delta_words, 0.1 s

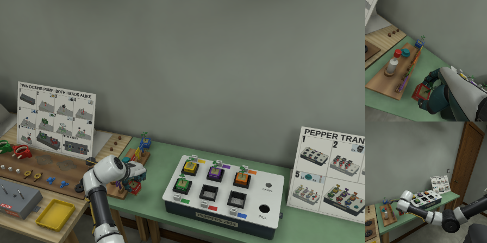R -235 915 778, 0 100 0, 44 0 90, 34, tips 15 21 124, 23 70 126, 6 70 126, -10 42 56, -22 41 51. Base. Camera 997, -3 63 78, 100 6 0

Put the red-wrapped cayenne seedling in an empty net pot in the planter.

R right 12 up 55 near 3 tipaway 0 close 15t500513497i499494499m500495499r499501499l500500501 B500500500
